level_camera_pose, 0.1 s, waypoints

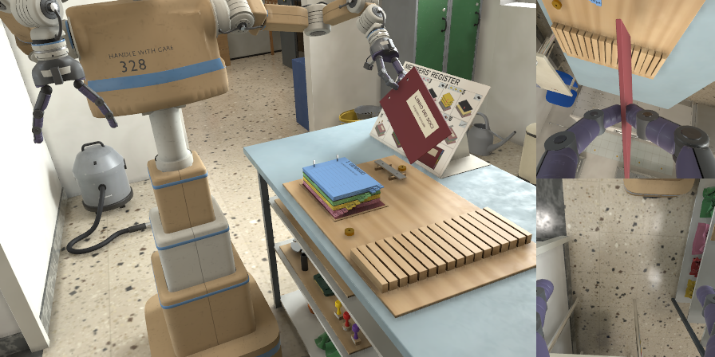R -428 284 854, 0 100 0, 94 0 35, 126, tips 0 -74 146, 0 74 147. L 325 367 1208, 16 66 -73, 85 28 44, 0, tips 0 6 145, 0 -8 146. Base. Camera 679, -5 46 89, 99 10 0
R393571464500600500594500535126t500500500i500500500 L581592552516566427585528544000t500500500i500500500 B500500500

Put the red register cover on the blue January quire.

L565595538513560421569552550000t500472481i500541469 B499500500
